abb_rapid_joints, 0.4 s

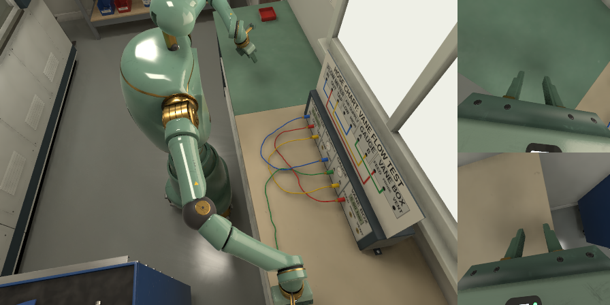R joints 15 85 -27 59 85 -67 91, 324 -820 870, 1 -50 -87, -100 -1 0, 38. L joints 114 64 -113 140 94 -101 135, 413 282 969, 38 18 -91, 42 -91 0, 38. Torso joints 303. Base. Camera 200 -803 1813, 1 54 -84, 99 -14 -8
T_ROB_R: MoveAbsJ [14.9,85.2,-26.7,58.9,84.6,-67.2,90.7], vmax, fine, tool0;
T_ROB_R: g_MoveTo 38.3;
T_ROB_L: MoveAbsJ [114.3,64.1,-113.1,140.2,94.1,-101.4,135.0], vmax, fine, tool0;
T_ROB_L: g_MoveTo 38.3;
Set_torso [302.6];
Set_base [0.0,0.0,0.0];

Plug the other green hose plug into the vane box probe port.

T_ROB_R: MoveAbsJ [7.8,101.5,-35.0,78.3,91.6,-60.6,104.6], vmax, fine, tool0;
